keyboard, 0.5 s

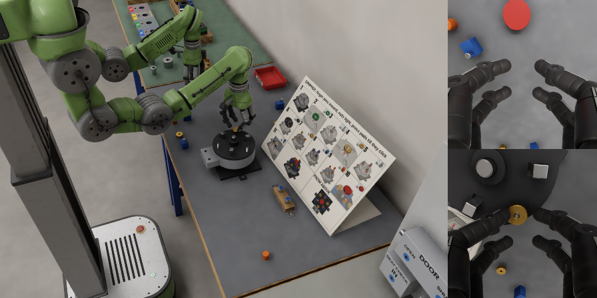R 41 903 1050, 0 100 0, -82 0 58, 24, tips 19 -20 146, 18 20 147, -18 20 147, -18 -20 146. L -117 893 1295, 0 100 0, 22 0 97, 25, tips 19 21 147, 18 -20 146, -18 -21 147, -18 21 146. Base. Camera 1012, 0 70 72, 100 1 0

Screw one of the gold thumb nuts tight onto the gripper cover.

R> f3 q10 thumb -1 0 1
